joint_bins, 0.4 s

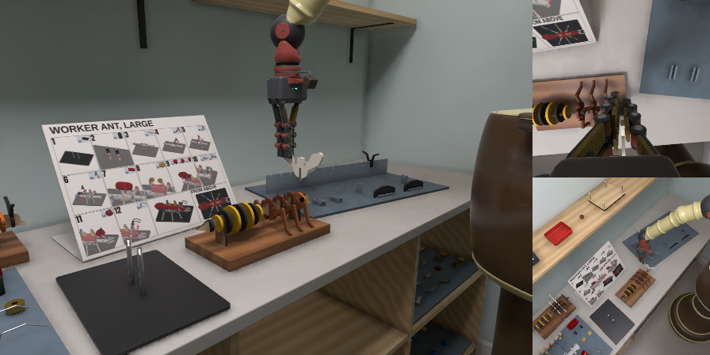R joints -48 22 39 79 -1 40 30, 436 445 188, 0 -1 -100, 31 -95 1, 5. Torso joints 352. Base. Camera -431 849 338, 90 -36 -23, -37 -93 0

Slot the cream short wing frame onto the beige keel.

107 144 121 111 128 136 142 0 128 128 128 128
